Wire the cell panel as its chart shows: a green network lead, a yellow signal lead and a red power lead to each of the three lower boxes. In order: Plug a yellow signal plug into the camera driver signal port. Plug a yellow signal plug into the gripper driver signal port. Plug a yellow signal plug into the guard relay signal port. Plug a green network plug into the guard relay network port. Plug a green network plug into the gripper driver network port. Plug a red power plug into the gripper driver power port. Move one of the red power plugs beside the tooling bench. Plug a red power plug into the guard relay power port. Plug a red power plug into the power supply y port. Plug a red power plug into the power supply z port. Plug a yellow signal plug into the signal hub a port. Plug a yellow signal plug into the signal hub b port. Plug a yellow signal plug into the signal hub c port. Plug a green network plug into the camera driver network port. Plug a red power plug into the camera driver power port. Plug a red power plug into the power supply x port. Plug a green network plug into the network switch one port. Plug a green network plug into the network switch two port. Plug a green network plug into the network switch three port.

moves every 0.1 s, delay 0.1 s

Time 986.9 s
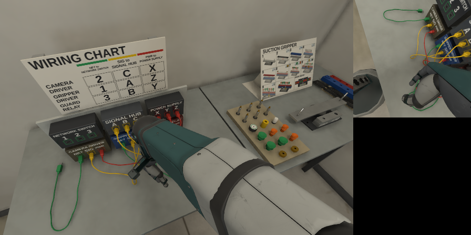C548 R491639300545580460440560553016t515525624i515569626m506543574e533541243 E553549

R503500501500502500500 B505500505
R503500501 B504500504
R503500501500501500500 B502500503
R502499500
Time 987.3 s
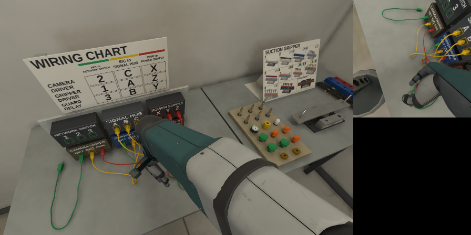C548 R492639300544580459441560554016t515525624i515569626m506543574e533540243 E553549

R502499500501501500500
R502500501
R502500501500501500500
hold
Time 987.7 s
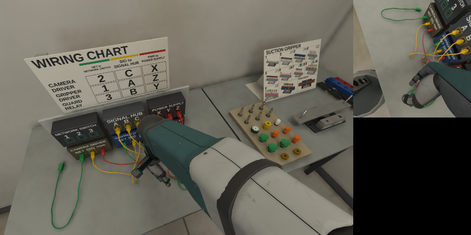C548 R492639300544580459442560555016t515525624i515569626m506543574e534540243 E553549

hold
R501500500500498500500i500498500
R502501500499495499500t500508499i501491498m500500499
R502501501498491499500t500502500i500498500m499500500
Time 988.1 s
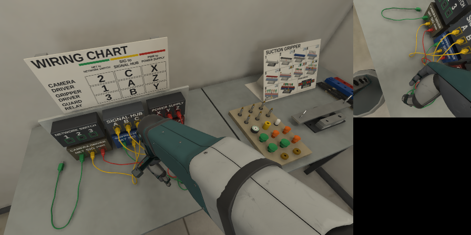C548 R493639300544580460441560554016t515525624i515568626m506543574e534540243 E553549

R502502501497488498500t501510498i501489497m500500499
R503503502496486498500t500498501i499503501m500500501
R504504502496484498500
R505504502495483498500
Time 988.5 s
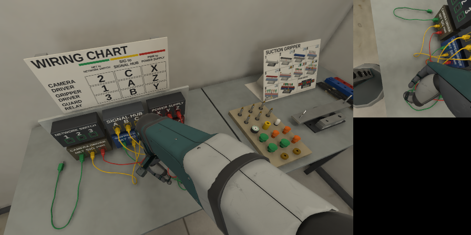C548 R494640301553577464434564540008t515530624i515562625m506543574e532542245 E553549

R505505501495483498500i500502500
R504505501495484498500
R504506501494484499500
R504506501494484499500
